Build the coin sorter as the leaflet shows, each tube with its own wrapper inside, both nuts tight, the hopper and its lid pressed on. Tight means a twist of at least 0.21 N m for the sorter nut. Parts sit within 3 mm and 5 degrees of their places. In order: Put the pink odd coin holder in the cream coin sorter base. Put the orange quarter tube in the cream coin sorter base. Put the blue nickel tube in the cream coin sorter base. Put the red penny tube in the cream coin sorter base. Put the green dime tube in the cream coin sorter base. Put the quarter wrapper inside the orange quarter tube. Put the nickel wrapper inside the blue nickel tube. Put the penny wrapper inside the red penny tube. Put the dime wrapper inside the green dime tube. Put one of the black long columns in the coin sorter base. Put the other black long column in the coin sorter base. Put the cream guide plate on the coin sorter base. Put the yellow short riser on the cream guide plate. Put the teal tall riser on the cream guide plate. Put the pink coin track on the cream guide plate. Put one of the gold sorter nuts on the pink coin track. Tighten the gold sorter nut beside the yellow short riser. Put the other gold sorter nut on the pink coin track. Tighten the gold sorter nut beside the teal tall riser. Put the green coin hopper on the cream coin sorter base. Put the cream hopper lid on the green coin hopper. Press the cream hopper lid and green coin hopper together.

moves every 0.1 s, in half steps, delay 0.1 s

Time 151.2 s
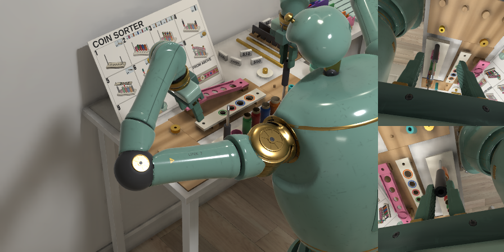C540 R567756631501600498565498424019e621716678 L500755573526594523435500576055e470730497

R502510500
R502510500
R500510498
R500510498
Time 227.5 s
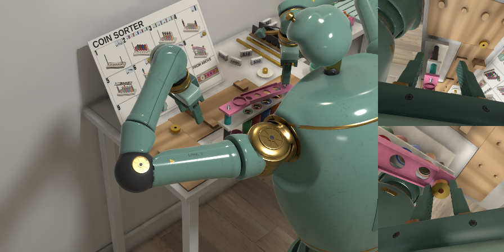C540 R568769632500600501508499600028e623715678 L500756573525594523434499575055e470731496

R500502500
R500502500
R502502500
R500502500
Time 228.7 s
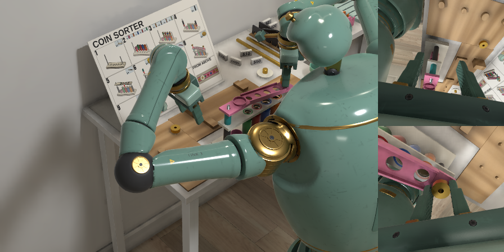C540 R567772632500600501508499600028e622717678 L500756573525594523434499575055e470731496

hold
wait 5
R502498498500506500500
R502500498500514500500
R502500500500528500500
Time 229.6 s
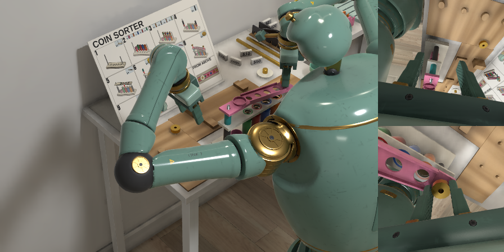C540 R567772632500600501510499600028e622717678 L500756573525594523434499575055e470731496

R502502500500544500500
R502502500500560500500
R502500500500574500500
R502500500500582500500
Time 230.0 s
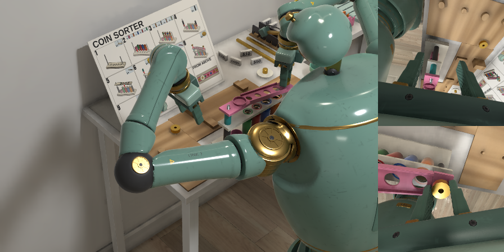C540 R568772632501600501547499588028e622718679 L500756573525594523434499575055e470731496

R502500500500582500500
R502500500500582500500
R502502500500582500500
R502500500500582502500
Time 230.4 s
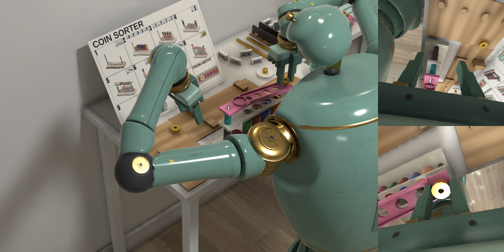C540 R568772631501600500590499544028e621720679 L500756573525594523434499575055e470731496

R502500500500582502500
R502500500500582500500
R504500500498582500500
R504502498498582500500
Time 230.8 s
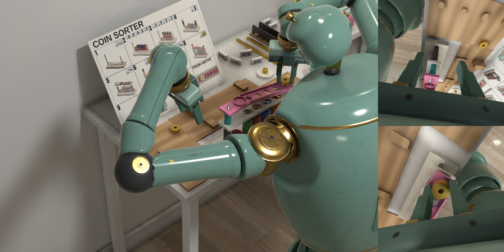C540 R568772631500600500598500483028e621723680 L500756573525594523434499575055e470731496

R504500498500582500500
R504500498500574498500
R502500498500558500500
R502502498500536500500
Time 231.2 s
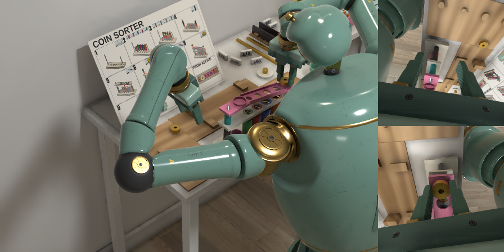C540 R567772631500600500573500432027e620726680 L500756573525594523434499575055e470731496

hold
R502500498
R502500498500500500500
hold
hold
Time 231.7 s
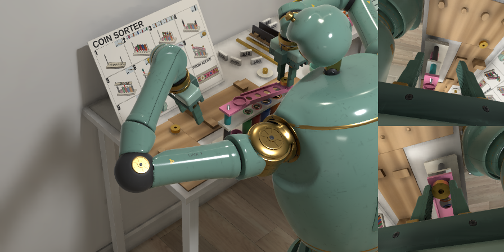C540 R567772631500600500565500424027e620727680 L500756573525594523434499575055e470731496

R502498498500500500514
R502498498500500500510
hold
R500500500
R500500500500496500500
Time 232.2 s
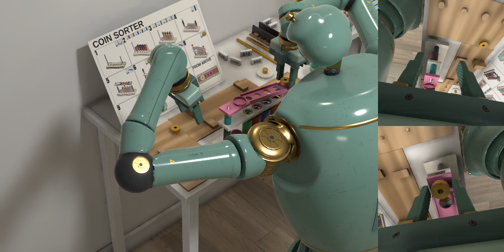C540 R568772631500600500564500423037e620727680 L500756573525594523434499575055e470731496

R500500500500484500500
R502500498500468500500
R502498498500444500500
R500498500500424500500
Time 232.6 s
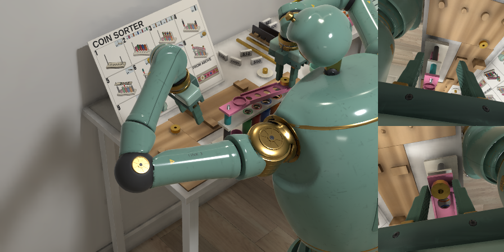C540 R567772631500600500571500429037e620726680 L500756573525594523434499575055e470731496

R498498500500408500500
R500496500500400498500
R500496500500396500500
R500498498498396500500
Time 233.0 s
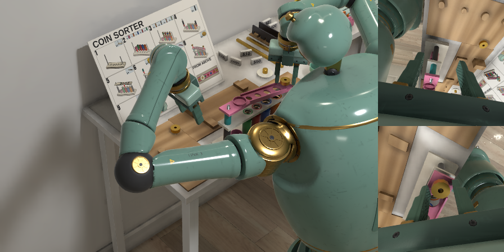C540 R568772631500600500598500482037e621723680 L500756573525594523434499575055e470731496

R502500500500400500500
R502500500500406500500
R502498500500416500500
R500498498500428500500
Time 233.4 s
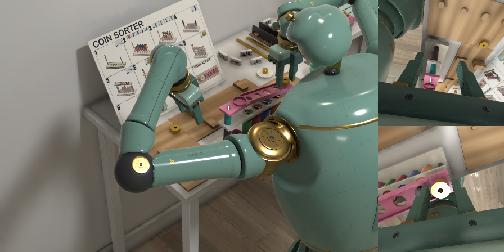C540 R568771631501600500583499556037e622720679 L500756573525594523434499575055e470731496

R500498498500446500500
R500500500500466500500
R502500500500484500500
hold
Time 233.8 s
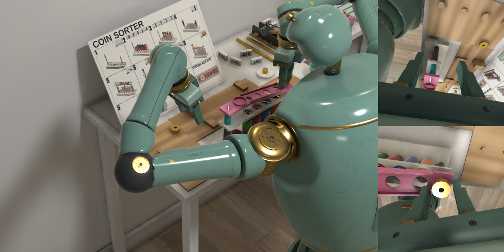C540 R568771632501600500545499589037e622719679 L500756573525594523434499575055e470731496

hold
R500498500500500500497
hold
R500500498500500500497
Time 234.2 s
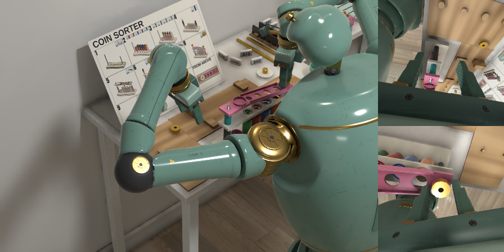C540 R568771632502600500543499590036e622719679 L500756573525594523434499575055e470731496

R500500498500500500497
R502500500500500500497
R502498500500500500497
R500498498500500500497
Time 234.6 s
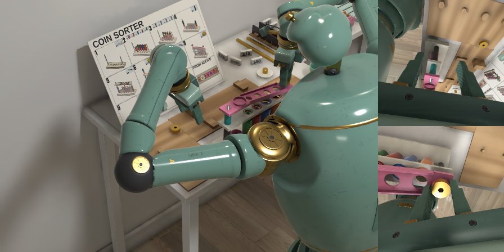C540 R568771632502600500543499590030e622719679 L500756573525594523434499575055e470731496

hold
R500498498500500502497
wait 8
R502498500
hold
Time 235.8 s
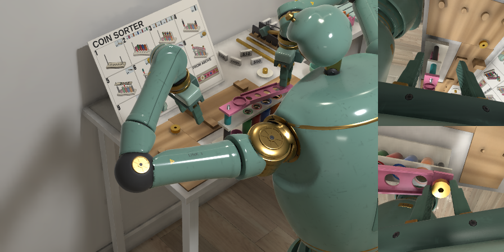C540 R568771632501600500543499590030e622719679 L500756573525594523434499575055e470731496

hold
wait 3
R500498498500504500500
R500498500500514500500
R502498500500524500500
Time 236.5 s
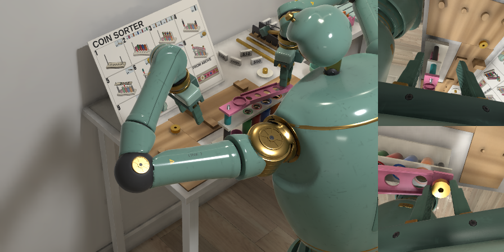C540 R568771632501600500543499590030e622719679 L500756573525594523434499575055e470731496

R502498500500530500500
R502498500500532500500
R502498500500532500500
R502498500500530500500
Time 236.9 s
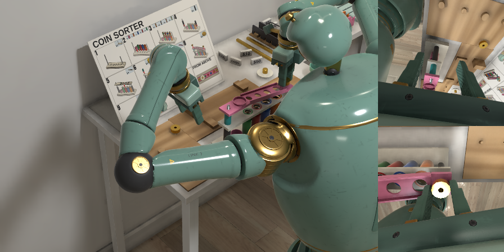C540 R568771632501600500562499579030e622720679 L500756573525594523434499575055e470731496

R502498500500530500500
R502498500500530500500
R502498500500530500500
R502498500500530500500
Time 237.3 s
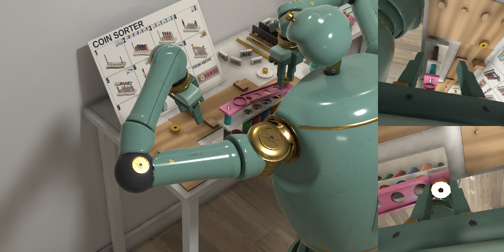C540 R568771631501600500576499565030e621721679 L500756573525594523434499575055e470731496

R500498500500530500500
R502498500500530500500
R502498500500530500500
R502498500500530498500
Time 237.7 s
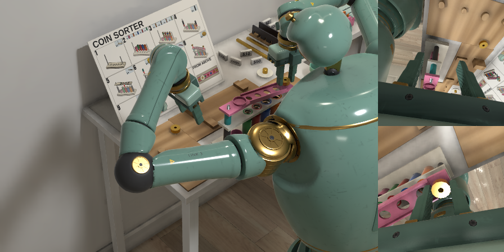C540 R568771631501600500590499543030e621722679 L500756573525594523434499575055e470731496

R502498500500532500500
R500498500500532500500
R500498500500530500500
R502498500500526500500
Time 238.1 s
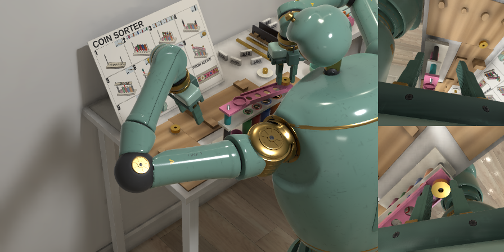C540 R568771631501600499597499523030e621723680 L500756573525594523434499575055e470731496

R502498500500516500500
hold
hold
R502498500502506500500
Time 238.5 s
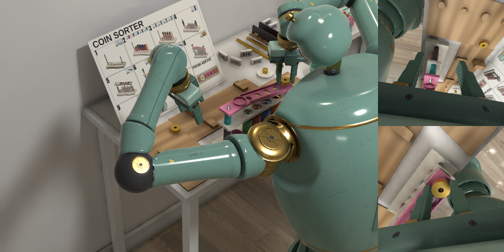C540 R568771631501600499600499508030e621723680 L500756573525594523434499575055e470731496

R500498500502528500500
R500498500500550500500
R500498500500558500500
R502498500500560500500
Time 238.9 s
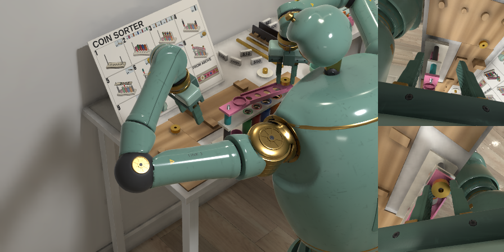C540 R568771631501600499599499487030e620724680 L500756573525594523434499575055e470731496

R502498500500562500500
R500498500500562498500
R500498500500560498500
R500498500500560500500
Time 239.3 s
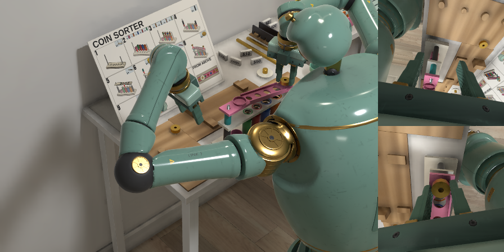C540 R567771631501600499583499444030e619726680 L500756573525594523434499575055e470731496

R502498500500554500500
R502498500500532500500
hold
R502498500500502500500
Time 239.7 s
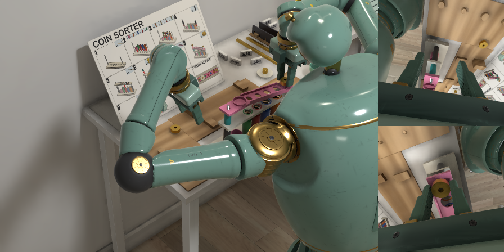C540 R567771631500600499557499418030e619729681 L500756573525594523434499575055e470731496

hold
hold
R502500500500500500516
hold
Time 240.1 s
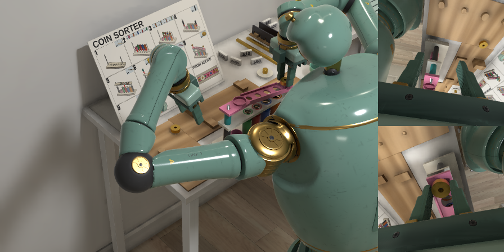C540 R567771631500600498556499417030e619729681 L500756573525594523434499575055e470731496

hold
hold
R500498498
hold
hold
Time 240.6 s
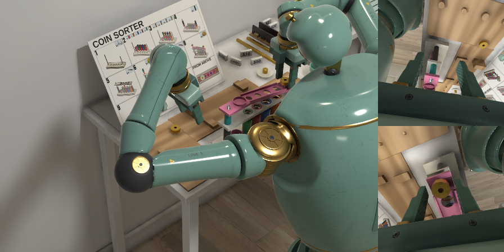C540 R567771631500600498556498417046e619729681 L500756573525594523434499575055e470731496

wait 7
R502500500500494500500
R502500500500472500500
R500498500500450500500
R500498500500440500500
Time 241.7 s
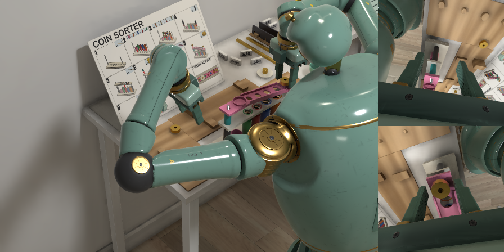C540 R567772631501600498564498423046e619728681 L500756573525594523434499575055e470731496

R502500500500438500500
R502500500500440500500
R500498500500440500500
R500498500500440500500
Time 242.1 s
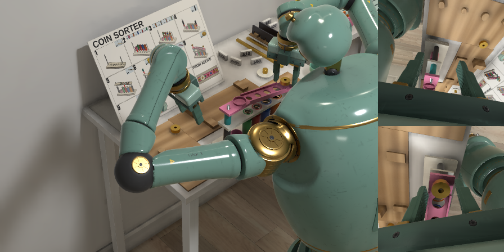C540 R568772631501600499591498459046e620726680 L500756573525594523434499575055e470731496

R502498500498440502500
R502498500498438502500
R502500500500438500500
R500500498500440500500
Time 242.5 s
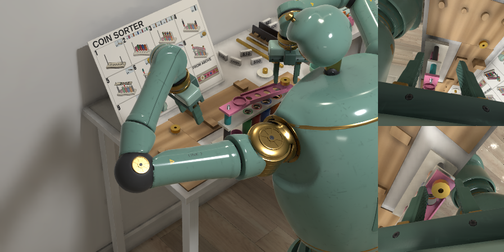C540 R568771631501600499600499505046e621724680 L500756573525594523434499575055e470731496

R500498498500440500500
R500498500500440500500
R500500500500440500500
R502500498500440500500
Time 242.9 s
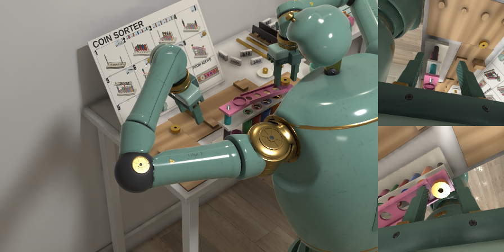C540 R568771631502600499590499544046e621722679 L500756573525594523434499575055e470731496

R502498498500440500500
R502498500500438502500
R500500500500440502500
R500500500500440500500
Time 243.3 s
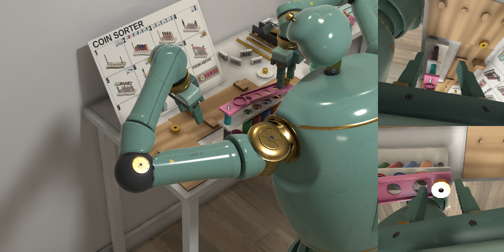C540 R568771632502600500556499583046e621720679 L500756573525594523434499575055e470731496

R500498500500440500500
R500498500498440500500
R502498498498440500500
R502500498500440500500
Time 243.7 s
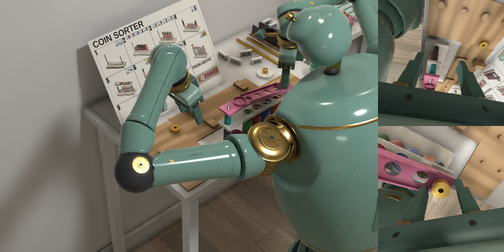C540 R567771632501600500513499599046e622719679 L500756573525594523434499575055e470731496

R500500500500438500500
R500498500500438500500
R502498500500440500500
R502500500500446500500
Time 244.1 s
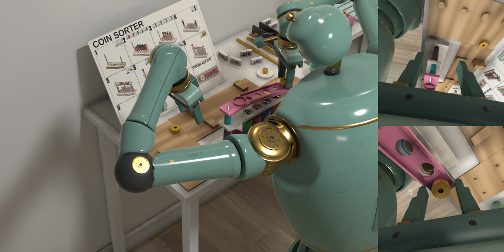C540 R567771632501600501467500594046e622717678 L500756573525594523434499575055e470731496

R500500500500468500500
hold
hold
hold
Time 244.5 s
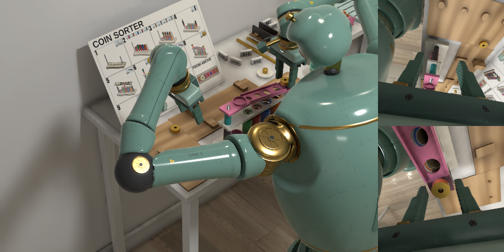C540 R567771632501600501444500583046e622716678 L500756573525594523434499575055e470731496

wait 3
R502498500500500500497
hold
R500500500500500502497
R500500500
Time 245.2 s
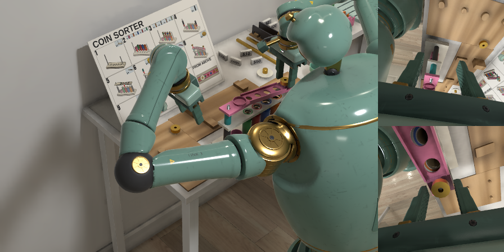C540 R567771632501600501444500583040e622716678 L500756573525594523434499575055e470731496

R502498500500500500497
hold
R500500498500500500497
hold
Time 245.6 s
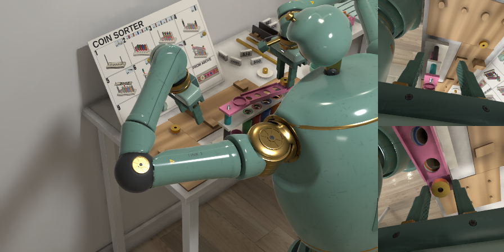C540 R567771632501600501444499583034e623716678 L500756573525594523434499575055e470731496

R500500500500500500497
hold
R502498500500500500497
hold
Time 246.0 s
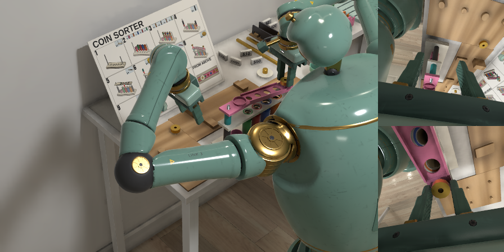C540 R567771632501600501444500583030e622717678 L500756573525594523434499575055e470731496

R500498500500500500497
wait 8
R502498500
hold
hold
hold
hold
hold
hold
hold
R502498500500508500500
R500498500500536500500
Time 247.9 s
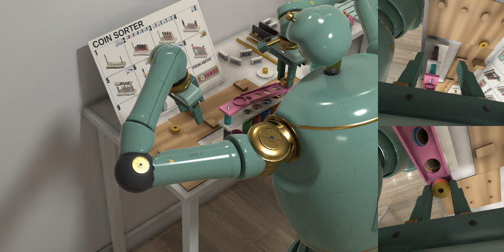C540 R567771632501600501444499583030e622717678 L500756573525594523434499575055e470731496

R500498500500564500500
R500498500500576500500
R500498498500578500500
R500498498500578500500
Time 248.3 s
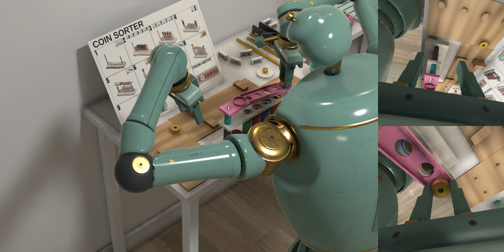C540 R567772632501600501481500598030e622718679 L500756573525594523434499575055e470731496

R500498498500580500500
R502498500500580500500
R502498500500578500500
R502498500502578498500
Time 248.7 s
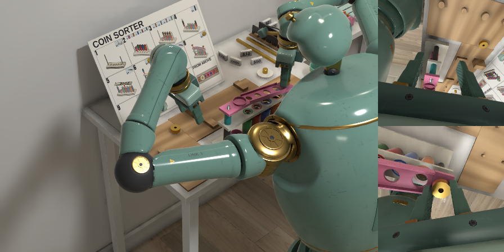C540 R568772632501600500540500591030e622720679 L500756573525594523434499575055e470731496

R502498500502578500500
R500498500500578500500
R500498500500578500500
R502498500500578500500
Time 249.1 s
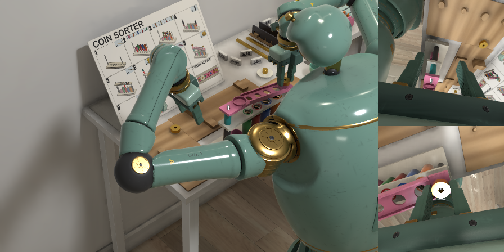C540 R568772631502600499585499553030e621723680 L500756573525594523434499575055e470731496

R502498500500578500500
R502498500500578500500
R500498500502580498500
R500498500500580498500
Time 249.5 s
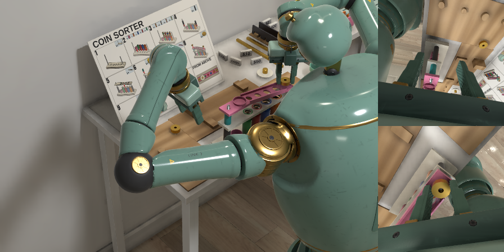C540 R568772631501600499600499497030e620726680 L500756573525594523434499575055e470731496

R500498500500578500500
R502498500502578500500
R502498500502578500500
R502498500500570500500
